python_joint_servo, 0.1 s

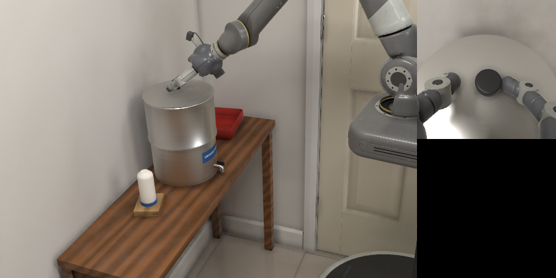R joints 5 22 16 117 21 -14 72, 739 109 1001, 79 13 -60, 16 -99 0, 50, tips 0 -45 176, 30 122 159, 0 28 178, -30 122 159. Torso joints 705. Base. Camera -245 1401 1640, 50 -73 -47, -84 -53 -7
arm.servo_j([0.081, 0.384, 0.271, 2.047, 0.373, -0.248, 1.255])
arm.gripper.move(0.050)
arm.move_thumb(0.000, -0.045, 0.176)
arm.move_index(0.030, 0.122, 0.159)
arm.move_middle(0.000, 0.028, 0.178)
arm.move_ring(-0.030, 0.122, 0.159)
torso.move(0.705)
base.move(0.000, 0.000, 0.000)

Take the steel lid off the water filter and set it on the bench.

arm.gripper.move(0.047)
arm.move_thumb(0.000, -0.040, 0.176)
arm.move_index(0.030, 0.124, 0.157)
arm.move_middle(0.000, 0.029, 0.178)
arm.move_ring(-0.030, 0.124, 0.157)
